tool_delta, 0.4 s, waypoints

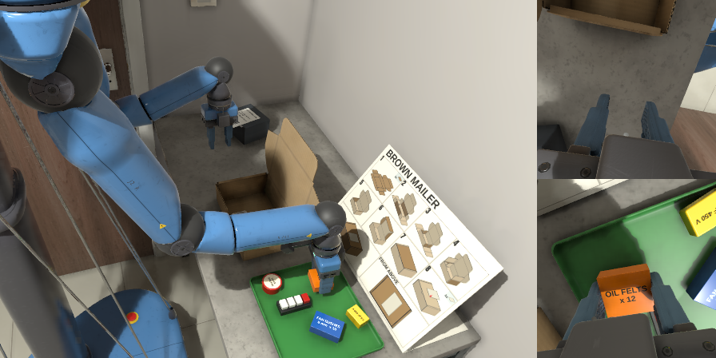R 211 883 634, 10 99 2, 21 0 -98, 53. L -75 775 1020, 3 100 -6, -93 0 -38, 40. Base. Camera 1726, 6 66 75, 100 -9 0

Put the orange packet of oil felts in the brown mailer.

R487489446500500498491 L500501500 B500500500
